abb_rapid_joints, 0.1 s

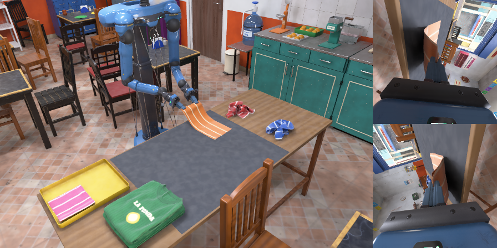R joints -24 -15 104 -34 -24 -50, 522 -75 906, 92 16 -35, -35 0 -94, 2. L joints -27 -14 103 -40 -25 -43, 522 54 904, 92 -18 -34, 34 0 94, 2. Torso joints 721. Base. Camera 1931 -1208 1981, -64 53 -56, 65 76 -3
T_ROB_R: MoveAbsJ [-23.9,-15.2,104.3,-34.1,-23.7,-49.6], vmax, fine, tool0;
T_ROB_R: g_MoveTo 2.3;
T_ROB_L: MoveAbsJ [-27.4,-13.9,102.7,-40.2,-24.7,-42.9], vmax, fine, tool0;
T_ROB_L: g_MoveTo 2.3;
Set_torso [720.8];
Set_base [0.0,0.0,0.0];

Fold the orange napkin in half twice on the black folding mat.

T_ROB_R: MoveAbsJ [-23.2,-14.2,112.3,-20.1,-35.4,-63.2], vmax, fine, tool0;
T_ROB_R: g_MoveTo 0.0;
T_ROB_L: MoveAbsJ [-26.3,-13.1,111.0,-23.7,-36.1,-59.2], vmax, fine, tool0;
T_ROB_L: g_MoveTo 0.1;
Set_base [0.0,-0.1,0.0];
